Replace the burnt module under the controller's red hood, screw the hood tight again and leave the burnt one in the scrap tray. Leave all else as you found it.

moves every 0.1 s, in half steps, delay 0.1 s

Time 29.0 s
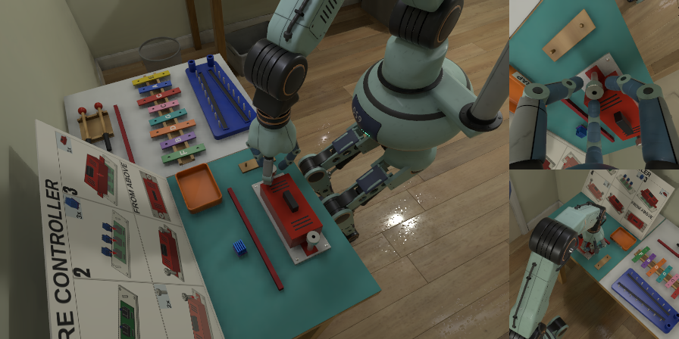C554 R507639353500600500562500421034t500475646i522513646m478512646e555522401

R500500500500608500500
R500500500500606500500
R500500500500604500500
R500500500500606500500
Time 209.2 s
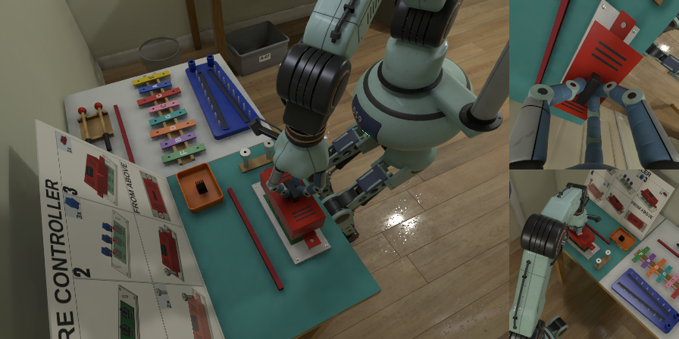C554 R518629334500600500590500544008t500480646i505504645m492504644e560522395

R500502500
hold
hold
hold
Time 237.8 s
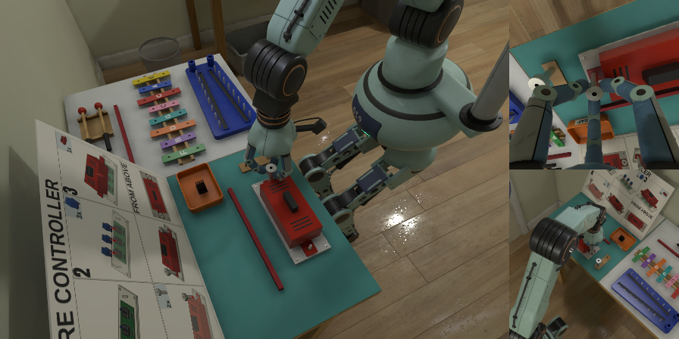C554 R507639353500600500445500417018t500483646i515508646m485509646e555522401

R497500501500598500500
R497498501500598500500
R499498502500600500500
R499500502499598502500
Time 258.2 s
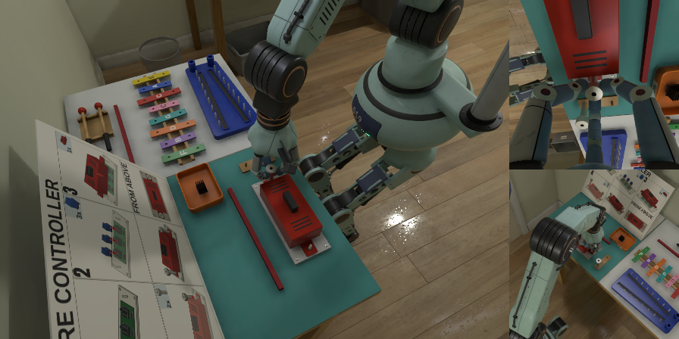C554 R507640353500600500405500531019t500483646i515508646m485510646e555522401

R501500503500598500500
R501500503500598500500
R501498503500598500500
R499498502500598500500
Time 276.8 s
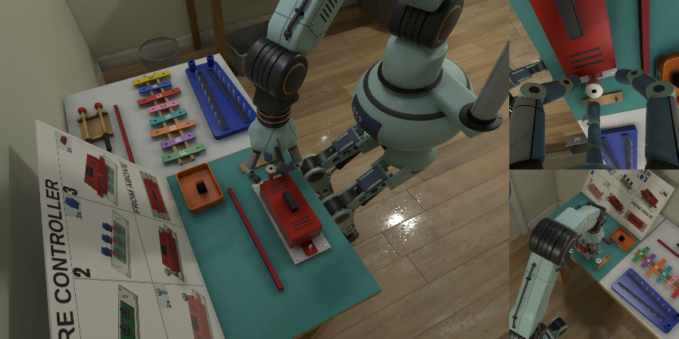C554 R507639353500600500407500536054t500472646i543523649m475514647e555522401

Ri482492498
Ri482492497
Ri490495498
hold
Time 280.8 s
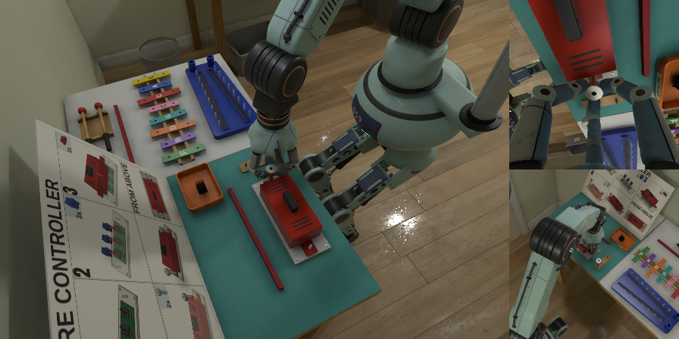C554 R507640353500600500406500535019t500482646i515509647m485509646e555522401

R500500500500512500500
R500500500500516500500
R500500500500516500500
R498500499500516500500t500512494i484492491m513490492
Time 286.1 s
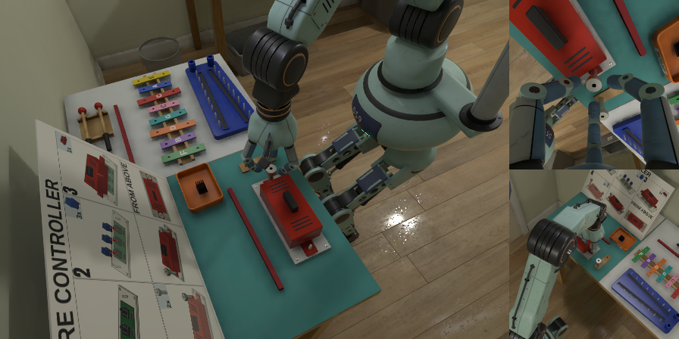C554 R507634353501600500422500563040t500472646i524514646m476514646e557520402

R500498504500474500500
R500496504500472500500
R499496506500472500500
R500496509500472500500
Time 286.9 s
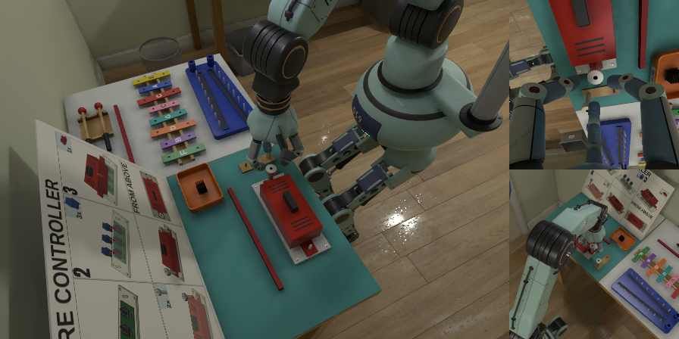C554 R507633356500600500404500526040t500472646i524514646m476514646e558519404

R501500513500466500500
R498502514500466500500
R498502514500466500500
R500500515500464500500
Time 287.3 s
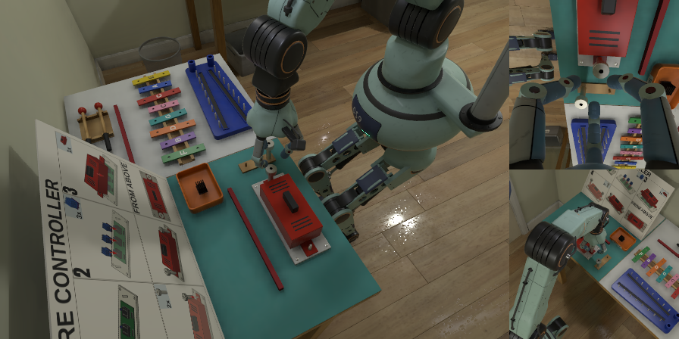C554 R507633359500600500400500497040t500472646i524514646m476514646e558518406

R499500517502464501500
R499500517502464501500
R499500517500464500500
R501500518500464500500
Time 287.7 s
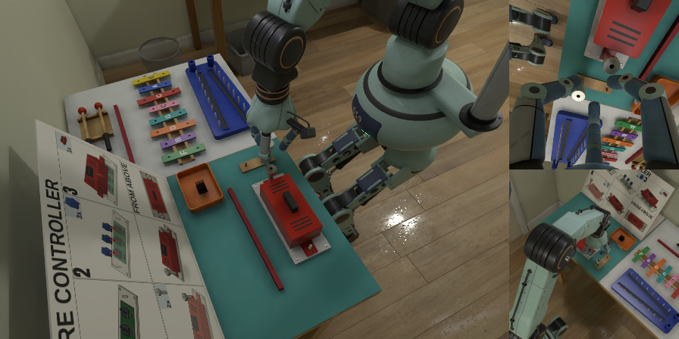C554 R507633362500600500404500472040t500472646i524514646m476514646e559518407

R501500518500464500500
R500500515500464500500
R501500513500464500500
R501502513500464500500
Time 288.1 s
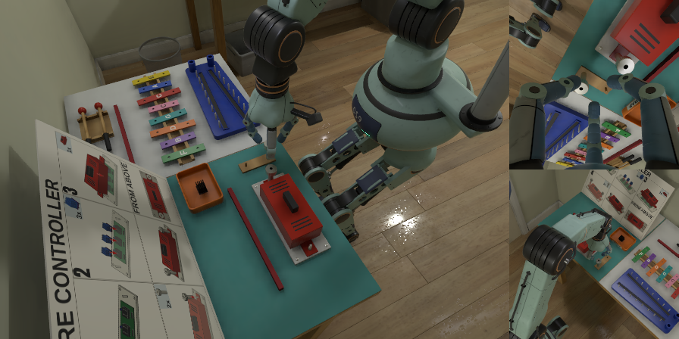C554 R507633366500600500417500444040t500472646i524514646m476514646e560516409

R501502513500464500500
R498502514500464500500
R499504513500466500500
R501504512500468500500
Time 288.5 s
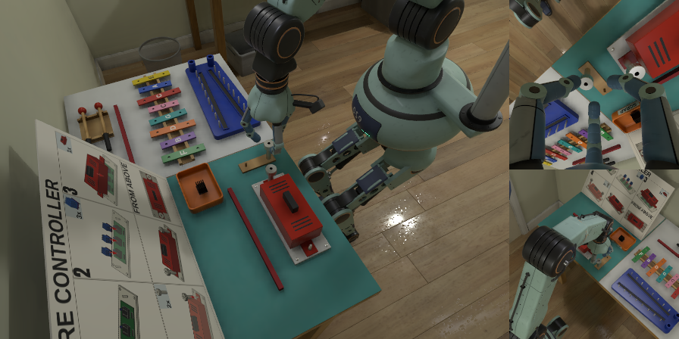C554 R507634369500600500433500426040t500472646i524514646m476514646e560516410

R501506512502468501500
R500506509502468501500
R499506508500468500500
R499504508500470500500
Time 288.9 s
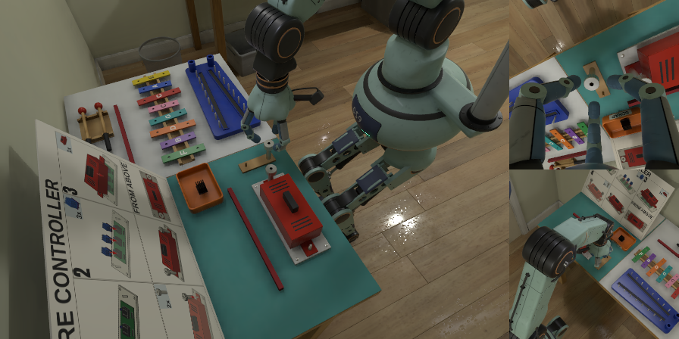C554 R507635372500600500456500410040t500472646i524514646m476514646e560516411

R500504504500472500500
R501504503500474500500
R499504502500474500500
R500502500500478500500
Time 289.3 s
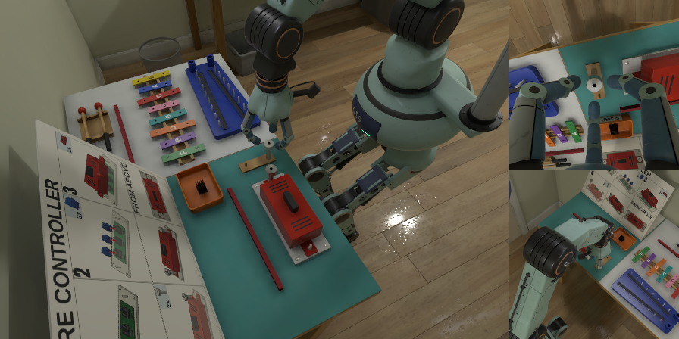C554 R507636372500600500473500404040t500472646i524514646m476514646e560516411

R500500500500486500500
hold
hold
R500504500
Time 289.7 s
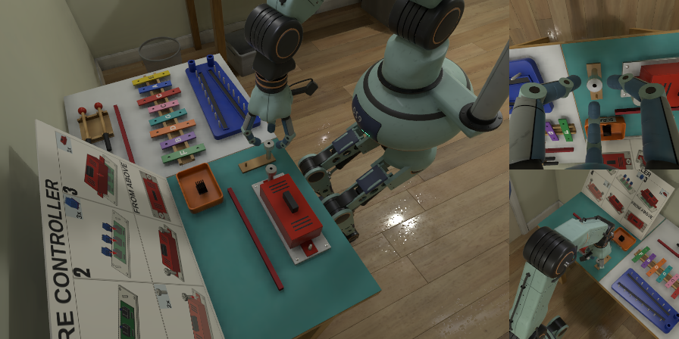C554 R507636372500600500482500402040t500472646i524514646m476514646e560516411

R500508500
R499512497
R499514497
R498514499
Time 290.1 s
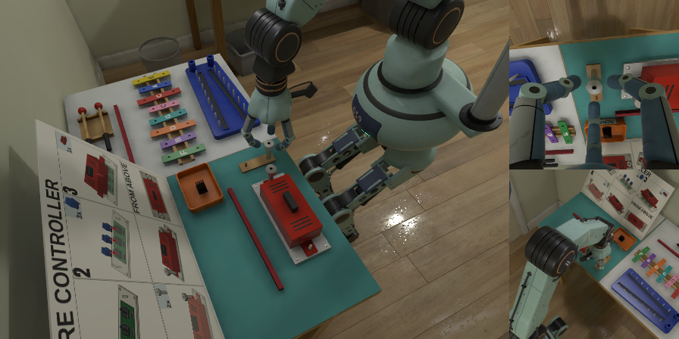C554 R507638372500600500482500402040t500472646i524514646m476514646e558517410

R500512500
R500510500
R500510500
hold
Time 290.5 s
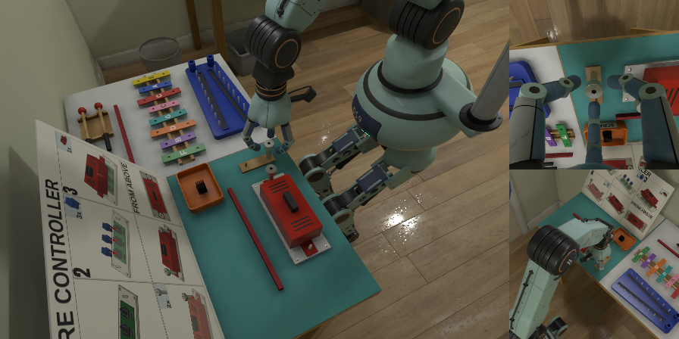C554 R507641372500600500482500402040t500472646i524514646m476514646e557518409

hold
hold
Rt500505500i496498500m504498500
hold
Rt500505500i496498500m504498500
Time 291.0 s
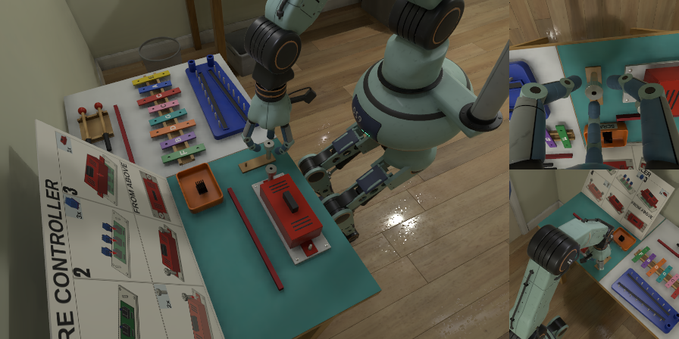C554 R507641372500600500482500402034t500475646i522513647m478513647e557518409

Rt500505500i496498500m504497500
Rt500505500i496498500m504497500
Rt500505500i496498500m504497500
Rt500505500i496498500m504498500
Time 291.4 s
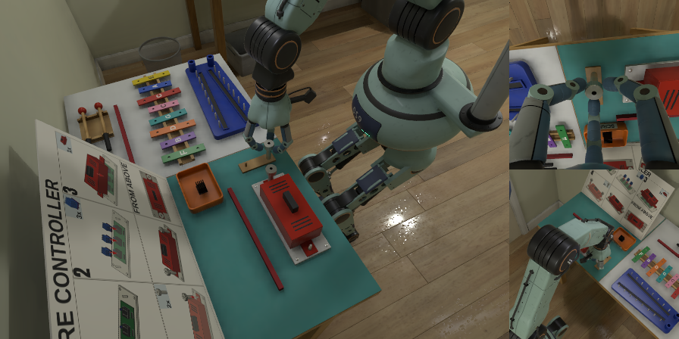C554 R507641372500600500482500402025t500480646i518511647m482510647e557518409

Rt500505500i496498500m504498500
Rt500502499i497498499m503498499
Rt500506497i491494495m509494495
Rt500511494i485491491m515491491
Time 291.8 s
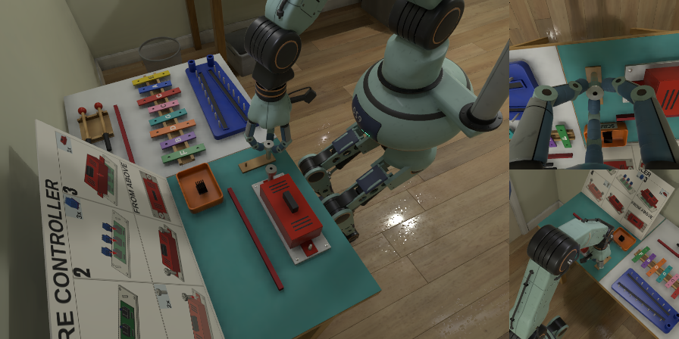C554 R507641372500600500482500402021t500483647i516510647m484509647e557518409

Rt500513493i484491490m517491490
Ri485491491m516492491
Rt500512494
Ri486491492
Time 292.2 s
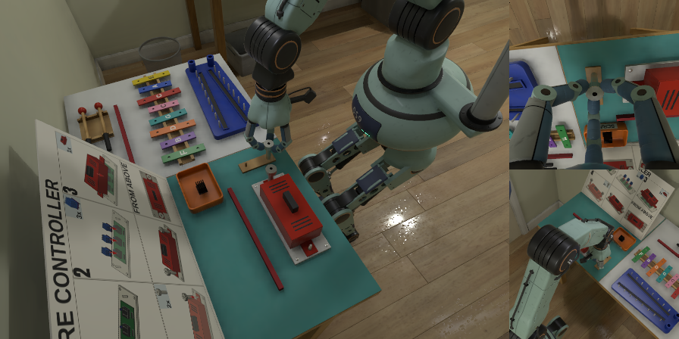C554 R507641372500600500482500402019t500484646i515509646m484509646e557518409

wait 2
R500498500
R502494501
R502490501
R500488500
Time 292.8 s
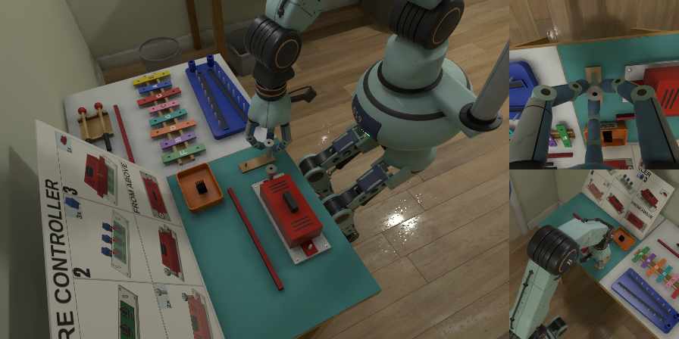C554 R507640372500600500482500402019t500484646i515509646m484509646e558518409

R500484500
R500480500
R500476500
R500476500
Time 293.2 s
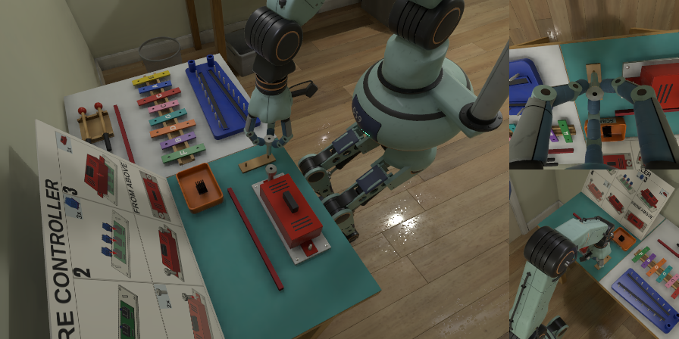C554 R507636372500600500482500402019t500484646i515509646m485509646e560516411

R500486500
hold
hold
R500486500501490498500
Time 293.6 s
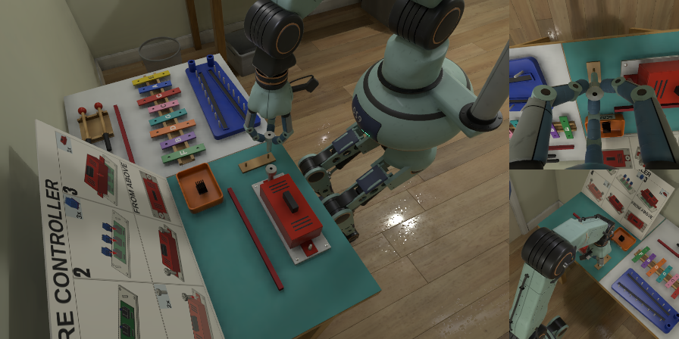C554 R507634372500600500482500402019t500484646i515509646m485509646e561515412

R500474500500480500500
R501472498500476500500
R501476498500476500500
R500478500500474500500
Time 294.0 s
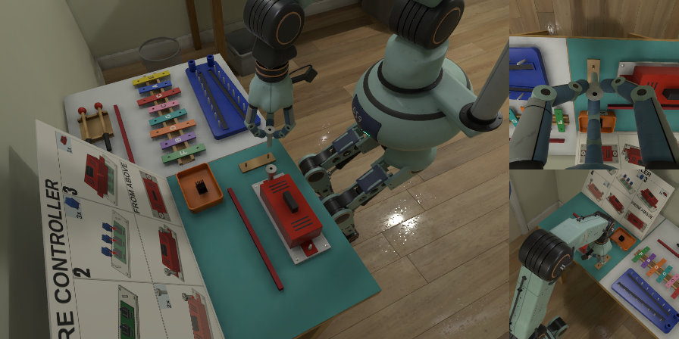C554 R507629372500600500496500400019t500484646i515509646m485509646e563514413

R499478502500472500500
R500478500500472500500
R501478498500472500500
R500480496500470500500
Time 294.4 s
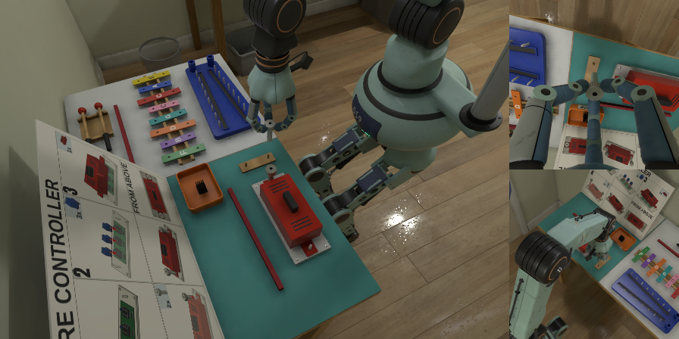C554 R507623372500600500520500402019t500484646i515509646m485509646e566513415

R501482492500468500500
R504488486500468500500
R506492481501468498500
R509496475501468498500
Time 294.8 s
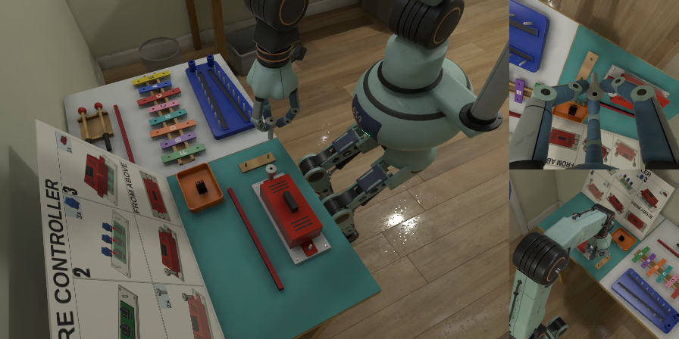C554 R508620369500600500543500410019t500484646i515509646m485509646e566513415

R509498471500468500500
R508500467499466502500
R510500463500466500500
R513498457500466500500
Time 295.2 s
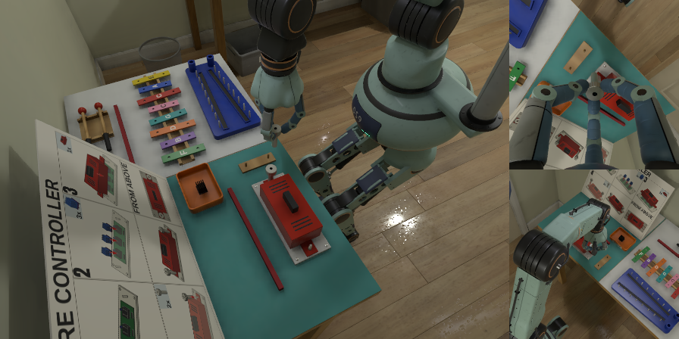C554 R509620363500600500562500421019t500484646i515509646m485509646e566513413

R514498454500464500500
R517500453500464500500
R517500453498464499500
R516500450498464499500
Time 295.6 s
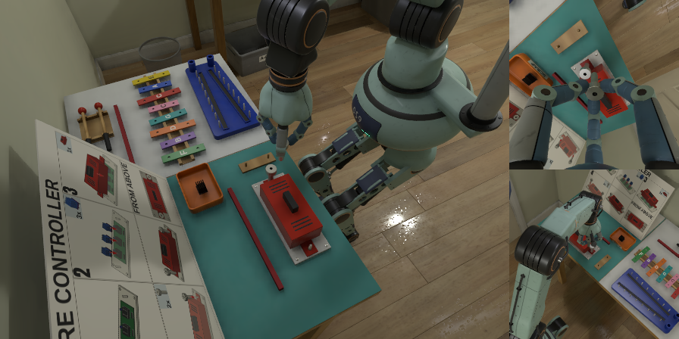C554 R513620353500600501581500441019t500484646i515509646m485509646e565515409

R515498447500464500500
R517498448500466500500
R518500449498464499500
R517500448498464499500
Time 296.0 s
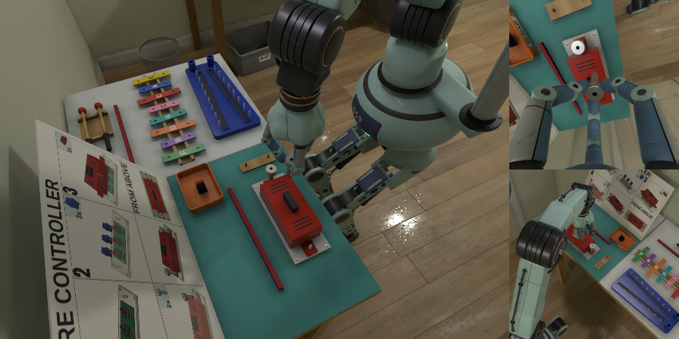C554 R517620340500600500595500469019t500484646i515509646m485509646e563517402

R517500448500464500500
R518502451500466500500
R518502451497466501500
R514500454497464501500
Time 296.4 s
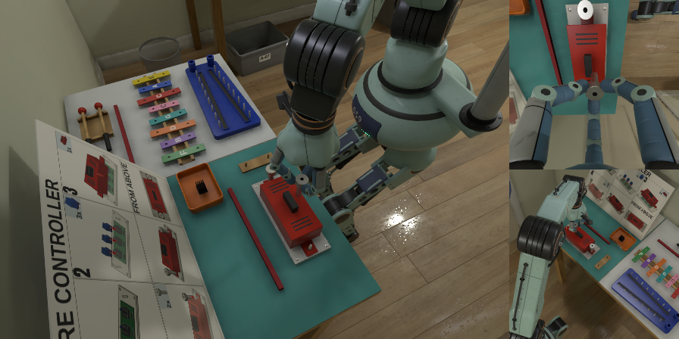C554 R521620329500600500600500495019t500484646i515509646m485509646e562520396

R513500457500466500500
R512502459500466500500
R513502462498466499500
R510502467498468499500
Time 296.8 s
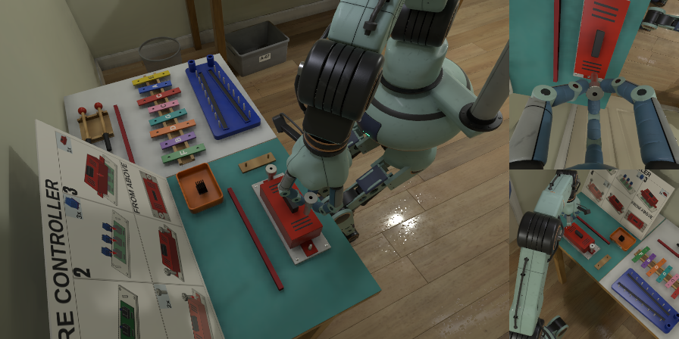C554 R523620320500600500598500521019t500484646i515509646m485509646e562523390

R509502469500468500500
R508502473500468500500
R506504476500468500500
R505510485500470500500
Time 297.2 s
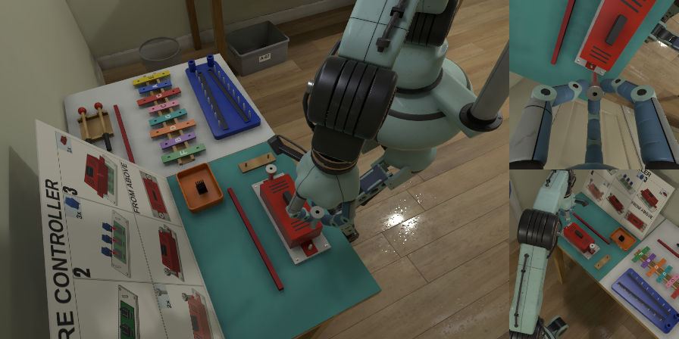C554 R525621314500600500589500545019t500484646i515509646m485509646e562526386

R504516491498472499500
R504520495498472499500
R503524499499472502500
R502526501499474502500
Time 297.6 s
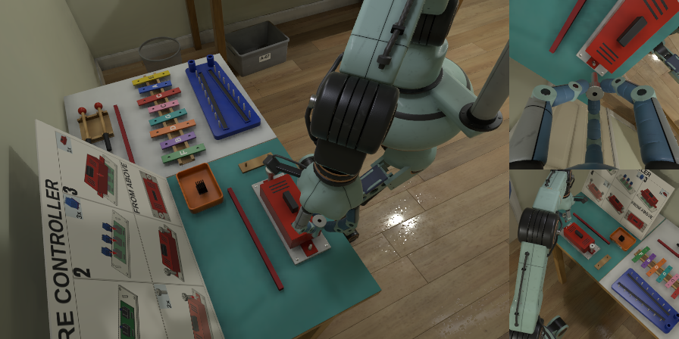C554 R526625313500600500578500563019t500484646i515509646m485509646e561527384

R499526502500474500500
R499526502500474500500
R500524500500478500500
R500522500500486500500
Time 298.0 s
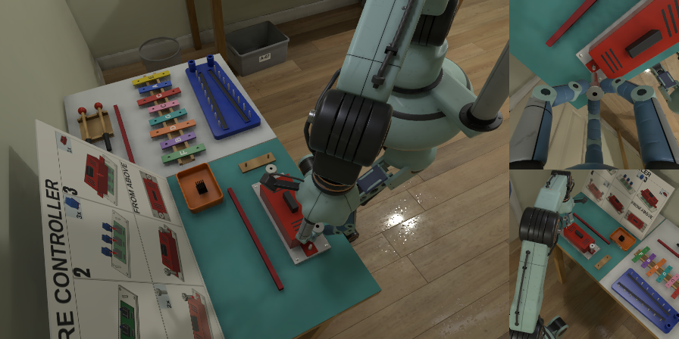C554 R526630313500600500566500575019t500484646i515509646m485509646e560529383

R500520500i486490492
R500514500
R500510500
hold
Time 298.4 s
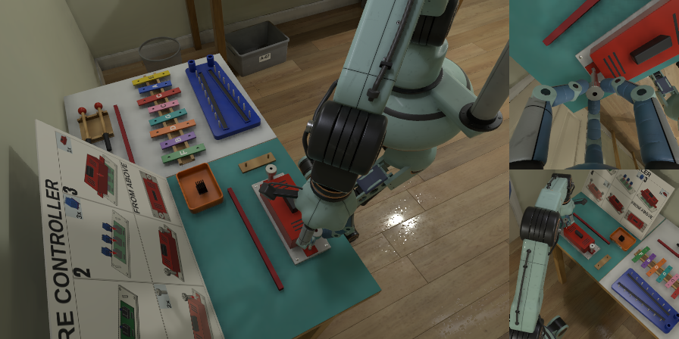C554 R526634313500600500563500578018t500484646i516509646m485509646e560530382

hold
hold
R500502500
hold
R499504497
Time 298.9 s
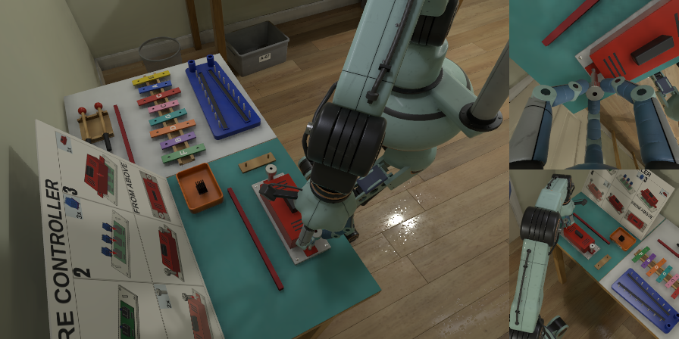C554 R526635313500600500563500578018t500484646i516509646m485509646e559530381

R499504497
R500504500
R499504502
R499504502
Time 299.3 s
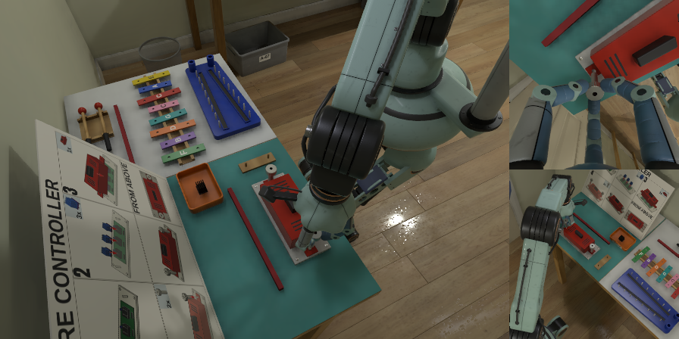C554 R526636313500600500563500578018t500484646i516509646m485509646e559531381

R500504500
R501504498
R501504498
R500506500
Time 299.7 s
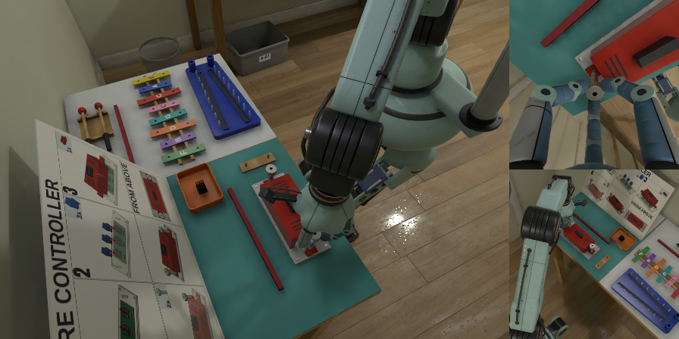C554 R526636313500600500563500578018t500484646i516509646m485509646e559531381

R502506501
R500506500
R500506500
R500504500
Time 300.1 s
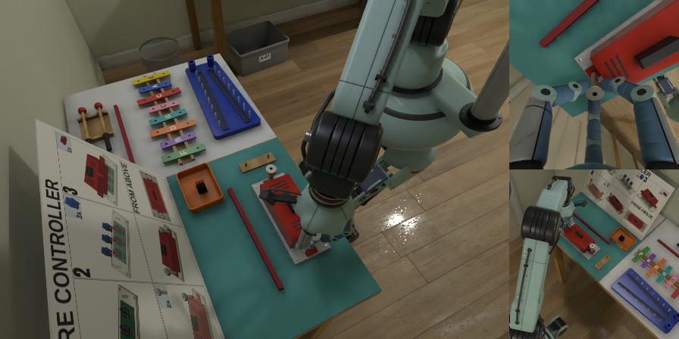C554 R526638313500600500563500578018t500484646i516509646m485509646e559531380

R500504500
R500504500
hold
hold
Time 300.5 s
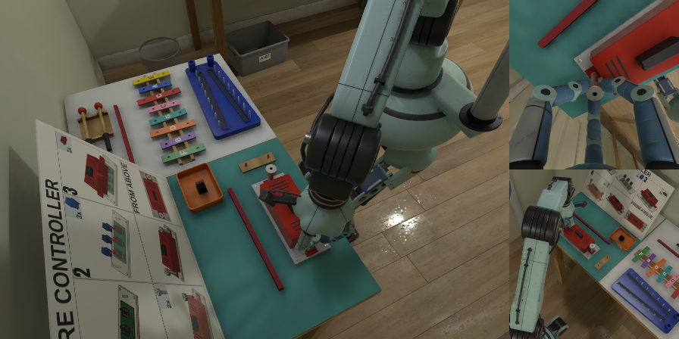C554 R526639313500600500563500578019t500483646i516508646m485508646e559532380

hold
R500500500i485492492
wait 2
R502502501500502500500
R502502501500512500500
R502500501500524500500
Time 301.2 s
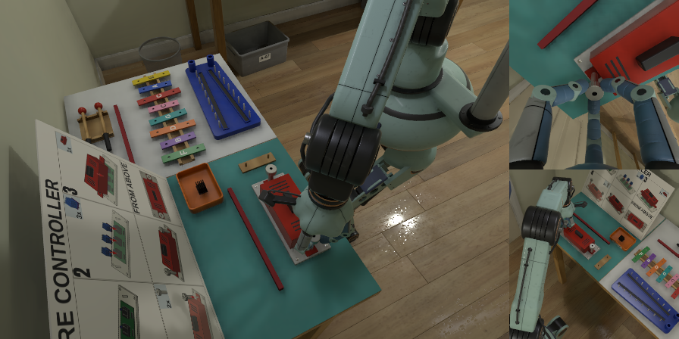C554 R526639313500600500566500575019t500483646i516508646m485508646e559532380

R500500500500538500500
R500500500500550500500
R500500500500566500500
R500500500500578500500m514491492
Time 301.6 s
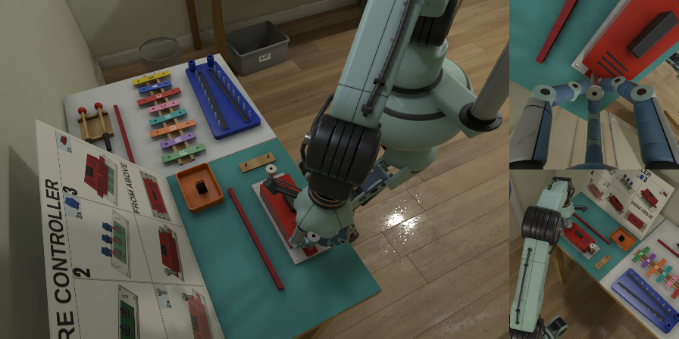C554 R526639313500600500589500546019t500483646i516508646m485509646e559532380

R502500501500588500500
R502500501500594500500
R502500501500598500500
R502500501500598500500
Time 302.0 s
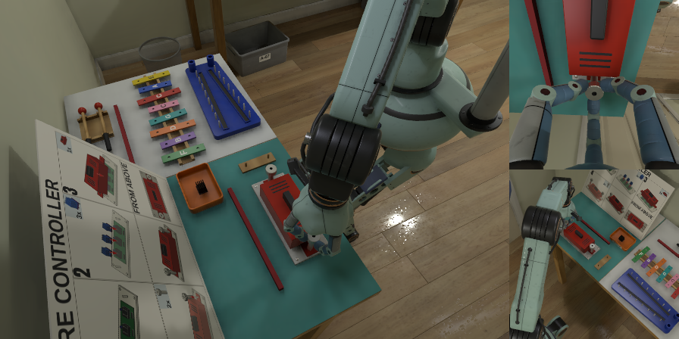C554 R526639313500600500599500487019t500483646i516508646m485508646e559532380

R502500501500598500500
R503500499500596500500
R503500499500596500500
R501500498498598499500
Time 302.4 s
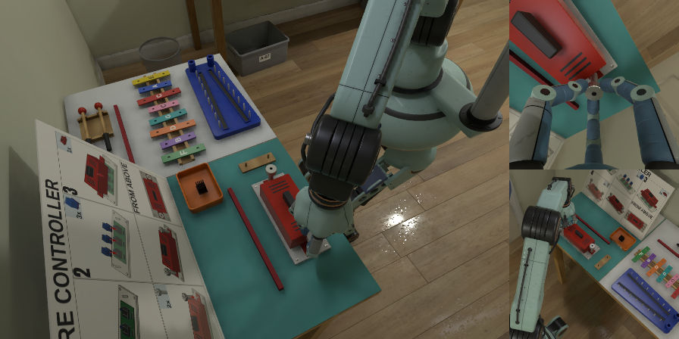C554 R526639313499600500557501418019t500483646i515508646m484508646e559532380

R500500500498598499500
R501500498500600500500
R501500498500598500500
R501500498500598500500
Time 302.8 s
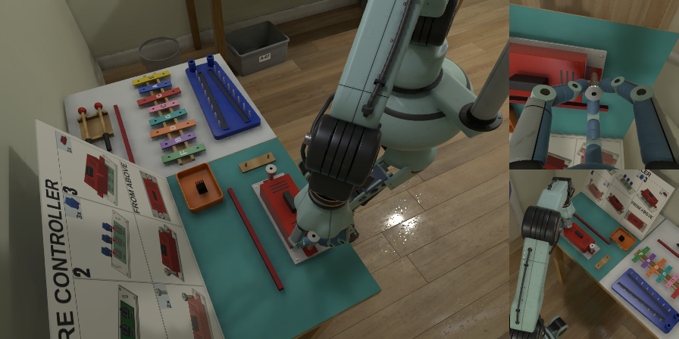C554 R526639313500600500496500400019t500483646i515508646m484508646e559532380

R501500498498598499500
R501500498498596499500
R501500498500598500500i487492493
R501500498500598500500
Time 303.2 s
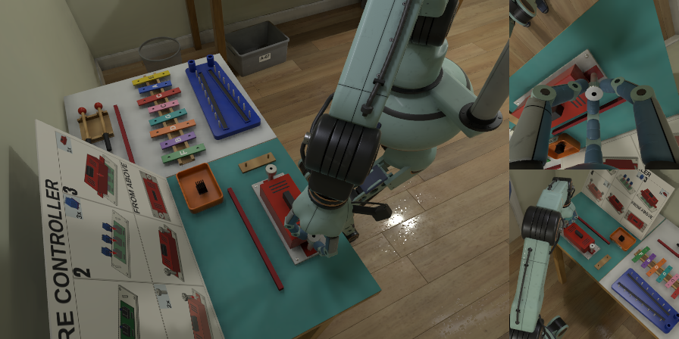C554 R526639313500600500424500436019t500483646i515508646m484508646e559532380

R500500500500598500500
R500500500500598500500
R501500498500598500500
R501498498500598500500
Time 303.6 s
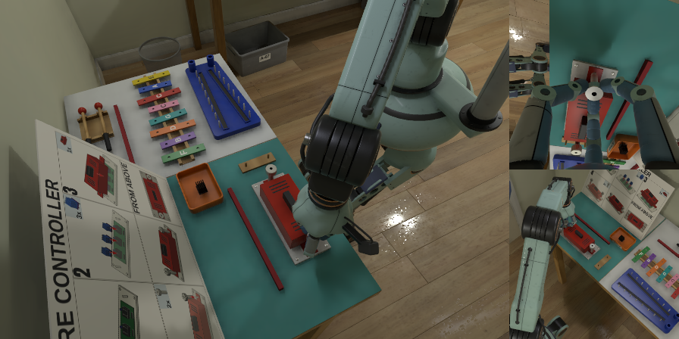C554 R526639313500600500400500504019t500483646i515508646m484508646e559532380

R500498500500598500500
R500498500500598500500
R500498500499598502500
R500500500499598502500
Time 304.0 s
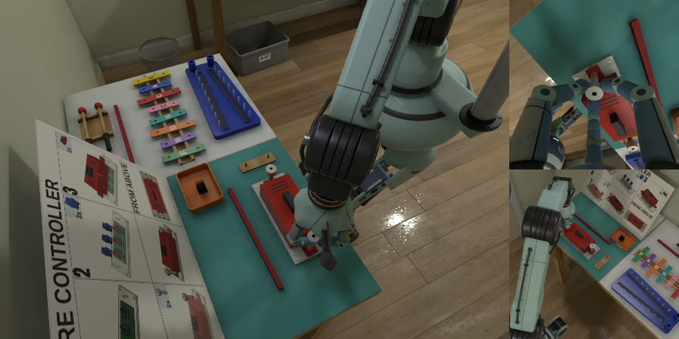C554 R526639313500600500423500563019t500483646i516508646m484508646e559532380

R500500500500598500500
R500498500500598500500
R501498498500598500500
R501498498500590500500
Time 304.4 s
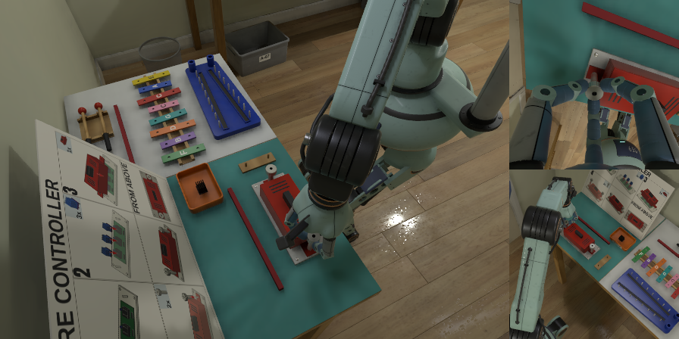C554 R526639313500600500486500599019t500483646i516508646m485508646e559532380

R500498500500556500500
R500498500500520500500
hold
hold
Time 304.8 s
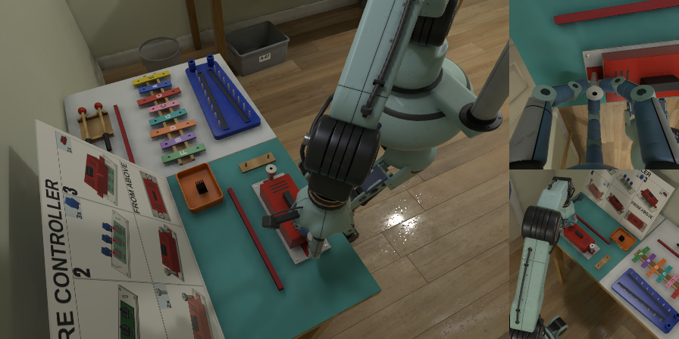C554 R526639313500600500520500598020t500483646i517509646m484509646e559532380

Rt500507497i493496496m507495496
Rt500501500i499500500m501500500
Rt500498500i502501500m498501500
Rt500496500i503502500m497502500
Rt500494500i505502500m495503500
Rt500494500i504503500m495503500
Ri503502500m497502500
Ri501501500
